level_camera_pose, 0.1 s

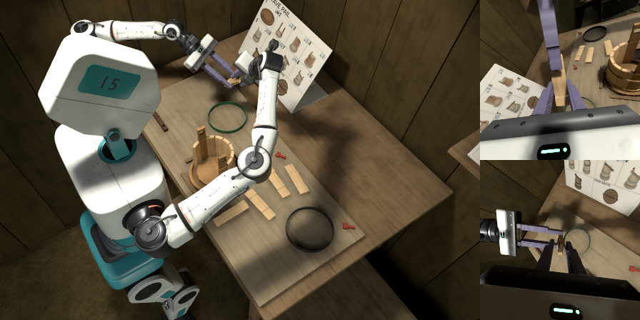R -1 1016 1010, -35 77 53, 75 57 -34, 30. L -26 1055 1042, 75 58 -33, -56 29 -78, 32. Base. Camera 1299, 0 83 56, 100 0 0
R500754502465577553575557466030 L494764510575558467444529422032 B500500500

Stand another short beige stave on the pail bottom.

R500754502466577553575557466000 L494764510575558467444529422000
